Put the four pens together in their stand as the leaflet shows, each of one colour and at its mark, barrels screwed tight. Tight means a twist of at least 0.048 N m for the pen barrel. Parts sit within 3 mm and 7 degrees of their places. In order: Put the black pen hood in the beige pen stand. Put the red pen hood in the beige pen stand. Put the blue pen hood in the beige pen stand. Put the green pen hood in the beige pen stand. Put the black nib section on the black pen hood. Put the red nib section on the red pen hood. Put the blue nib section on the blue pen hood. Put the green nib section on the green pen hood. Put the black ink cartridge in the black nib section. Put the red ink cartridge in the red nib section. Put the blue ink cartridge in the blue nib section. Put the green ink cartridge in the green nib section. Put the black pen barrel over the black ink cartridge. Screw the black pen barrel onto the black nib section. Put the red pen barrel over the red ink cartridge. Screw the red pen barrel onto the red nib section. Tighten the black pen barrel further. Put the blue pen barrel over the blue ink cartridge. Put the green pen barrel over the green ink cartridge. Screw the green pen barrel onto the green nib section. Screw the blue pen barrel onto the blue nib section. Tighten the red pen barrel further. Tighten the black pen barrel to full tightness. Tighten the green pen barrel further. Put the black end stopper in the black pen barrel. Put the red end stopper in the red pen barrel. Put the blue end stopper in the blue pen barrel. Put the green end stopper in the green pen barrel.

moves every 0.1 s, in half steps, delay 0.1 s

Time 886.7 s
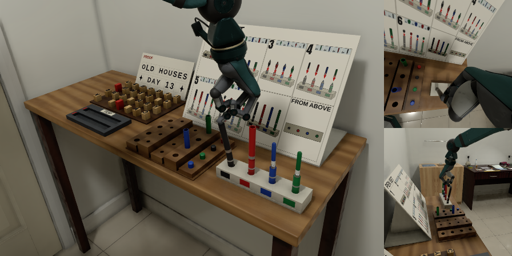C529 R513577398456589490588545517000t521544580i519540621m506543574e428488381

R492510497503514501500i499502501
R492510497501510502500
R493510499501506502500i499502501
R493510499501504502500
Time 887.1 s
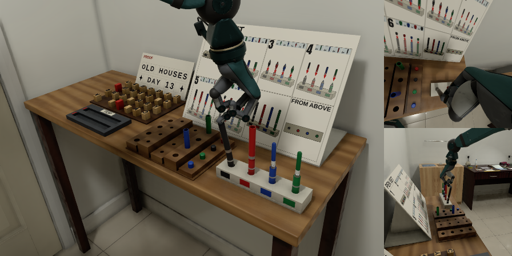C529 R513577398456590495589545511000t521544580i519540621m506543574e428488381

R493508499501504502500
R493508499501504502500i499503501
hold
hold
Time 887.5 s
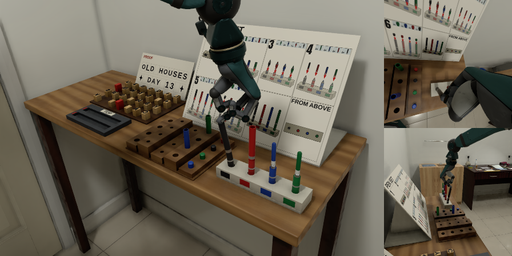C529 R513577398455589497589545508000t521544580i519540621m506543574e428488381

R492510497501504502500
R494510496501510502500
R494508496501512502500i499502501
R495508498503514501500i499501501
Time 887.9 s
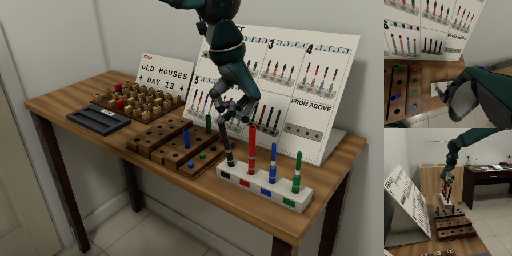C529 R513577398455589499589545505000t521544580i519541621m506543574e428488381

R493508499503516501500
R492508497503516501500
R492508497501514502500
R495508498501514502500
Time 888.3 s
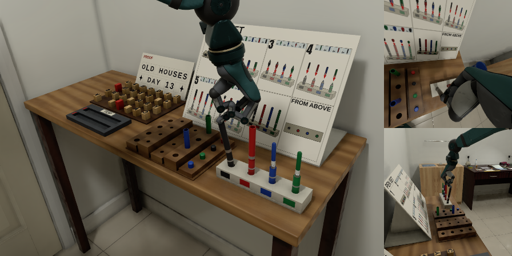C529 R513577398455589506589545497000t521544580i519540621m506543574e428487380

R495508498501514502500i499503501
R495510498501512502500
Ri499504501
hold
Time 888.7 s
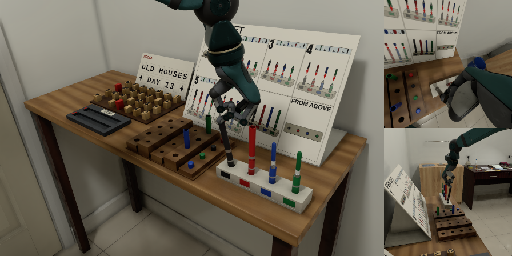C529 R513577398455589512588546489000t521544580i519540621m506543574e427487380

hold
R493508499500504500500
R493508499501508502500i499503502
R493508499503512501500
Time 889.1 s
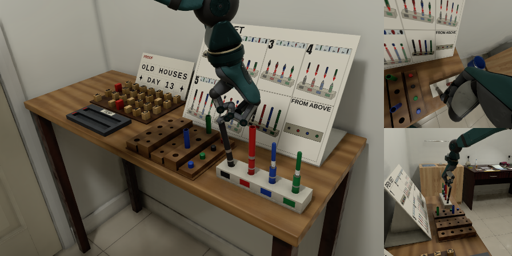C529 R513577398456589512588546488000t521544580i519540621m506543574e427487380

R495508498503514501500i499501501
R495510498503514501500
R495510498503514501500
R493508499503516501500
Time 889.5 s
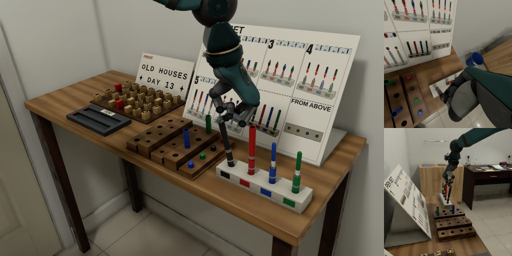C529 R513577397457589518587546480000t521544580i519540621m506543574e427486379

R493508499503516501500i499503501
R493508499501512502500
R493508499501510502500i499503501
R494508501501506502500
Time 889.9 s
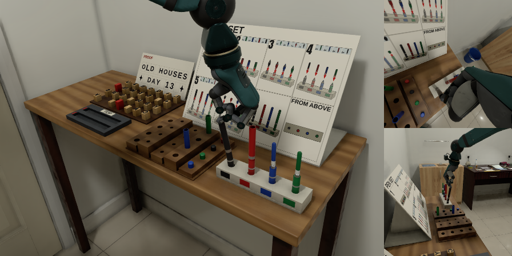C529 R513577397459588524584546472000t521544580i519540621m506543574e426485379

hold
hold
R494508501
Ri499502501
hold
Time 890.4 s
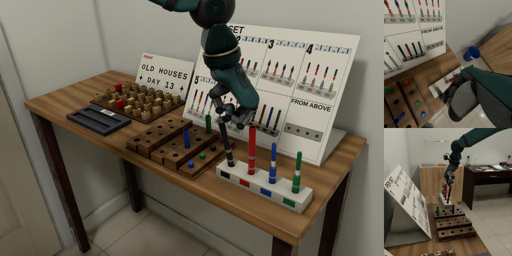C529 R512577397460588525583547470000t521544580i519540620m506543574e426485379

hold
Ri500501501
hold
hold
hold
Ri499502501
hold
Ri499503501
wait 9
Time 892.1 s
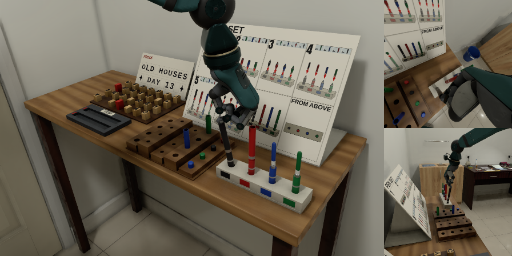C529 R512577397460588525583547470000t521544580i519539620m506543574e426485379

R501506502i499502501
R506504504
R511502504
R514500506
R519500506i499502501
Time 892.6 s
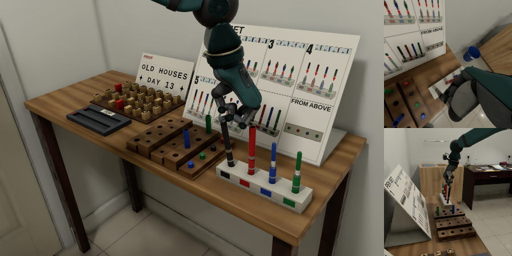C529 R514577398459588525583547470000t521544580i519539620m506543574e428487379

R520498504
R514498502
hold
R500496500i500501500
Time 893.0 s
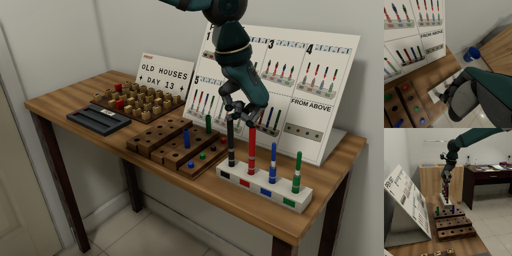C529 R518576398459588525583547470000t521544580i519540621m506543574e430490380

R497494499
R497492499i499502502
R499490498i499505503
R499488498i499505503
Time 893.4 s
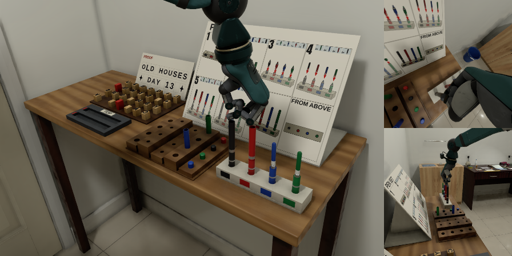C529 R517575398459588525583547470000t521544580i518541621m506543574e429489380

R500486500500498500500i499504502
R501482502496486502500
R502476504495472504500
R502472504494464505500
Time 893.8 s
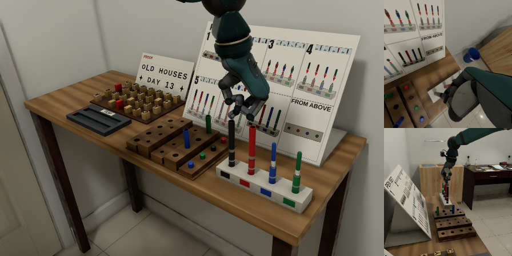C529 R517572398458588523584547473000t521544580i517547624m506543574e429489380

R503470505493462504500
R502472504495460503500
R502474504495460504500
R502478504495462504500
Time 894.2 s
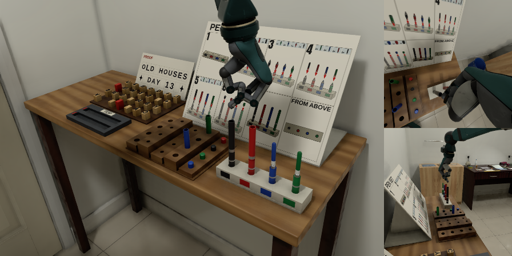C529 R517566398452587507587549494000t521544580i517548624m506543574e431491381

R502482504495466504500
R502490504497478504500
hold
hold
